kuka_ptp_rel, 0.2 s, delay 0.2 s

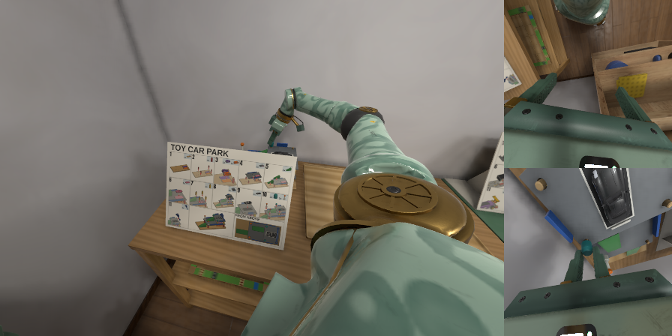R joints 83 82 -74 58 -103 85 118, 475 -678 157, 35 7 -94, -20 98 0, 19. L joints 124 40 -97 124 143 -105 115, 387 138 263, -1 -1 -100, -1 100 -1, 110. Torso joints 277. Base. Head -54 39. Camera 142 -70 544, 46 -63 -62, -81 -59 0

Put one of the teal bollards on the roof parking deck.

R: PTP_REL {A1 -0.66, A2 -0.01, A3 -0.10, A4 0.01, A5 0.69, A6 -0.85, A7 0.17}
R: GRIP(0.4)
